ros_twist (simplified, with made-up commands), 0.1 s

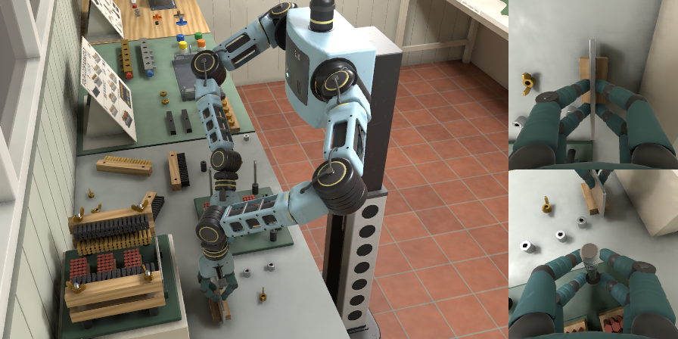R 375 195 58, 20 68 -71, 96 -28 0, 13, tips 19 -15 131, 19 15 131, -19 15 131, -19 -15 131. L 429 375 61, 0 0 -100, 100 -2 0, 1, tips 19 8 131, 19 -9 131, -19 -9 131, -19 8 131. Base. Camera 564 1303 1115, -20 -78 -59, -97 25 -1

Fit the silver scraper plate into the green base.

right_twist: {linear: {x: 0.000, y: 0.000, z: 0.000}, angular: {x: 0.00, y: 0.00, z: 0.00}}
right_gripper: {position: 0.013}
right_thumb: {thumb_x: 0.000, thumb_y: 0.000, thumb_z: 0.000}
right_index: {index_x: 0.000, index_y: 0.000, index_z: 0.000}
right_middle: {middle_x: 0.000, middle_y: 0.000, middle_z: 0.000}
right_ring: {ring_x: 0.000, ring_y: 0.000, ring_z: 0.000}
left_twist: {linear: {x: 0.005, y: 0.001, z: 0.109}, angular: {x: 0.00, y: 0.00, z: 0.00}}
left_gripper: {position: 0.000}
left_thumb: {thumb_x: 0.000, thumb_y: 0.000, thumb_z: 0.000}
left_index: {index_x: 0.000, index_y: 0.007, index_z: -0.014}
left_middle: {middle_x: 0.000, middle_y: 0.018, middle_z: -0.017}
left_ring: {ring_x: 0.000, ring_y: -0.009, ring_z: -0.017}
cmd_vel: {linear: {x: 0.000, y: 0.000}, angular: {z: 0.00}}
